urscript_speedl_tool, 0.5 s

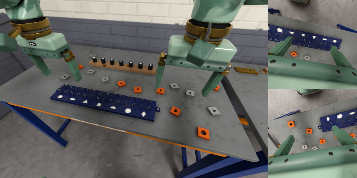R 127 201 210, 0 100 0, -97 0 26, 110. L -233 212 282, 0 100 0, -97 0 26, 110. Base. Head 15 45. Camera 447, 0 70 71, 100 0 0

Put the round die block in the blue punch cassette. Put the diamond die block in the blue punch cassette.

speedl(in_tool([0.000, 0.000, 0.000, 0.00, 0.00, 0.00]), a=5) # right
rq_move(0) # right
speedl(in_tool([0.000, 0.000, 0.000, 0.00, 0.00, 0.00]), a=5) # left
rq_move(0) # left
set_base([0.113, 0.054, 0.019])
set_head([0.00, 0.00])
